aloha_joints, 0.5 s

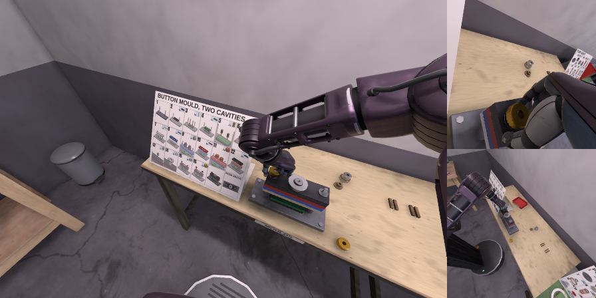R joints 119 -3 -127 103 -88 80 -33, 460 19 150, 0 0 -100, 64 -76 0, 28, tips 12 11 104, 12 67 105, 5 36 62, -9 34 55, -18 33 50. Torso joints 678. Base. Camera 124 34 560, 63 29 -72, 43 -90 0
[2.077, -0.049, -2.209, 1.794, -1.539, 1.395, -0.575, 0.34, 0.012, 0.011, 0.104, 0.012, 0.067, 0.105, 0.005, 0.036, 0.062, -0.009, 0.034, 0.055, -0.018, 0.033, 0.050, 0.678, 0.000, 0.000, 0.000]

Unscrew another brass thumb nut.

[2.072, -0.057, -2.207, 1.779, -1.520, 1.410, -0.564, 0.25, 0.012, 0.016, 0.104, 0.012, 0.062, 0.105, 0.005, 0.037, 0.062, -0.009, 0.034, 0.056, -0.018, 0.033, 0.049, 0.678, 0.000, 0.000, 0.000]
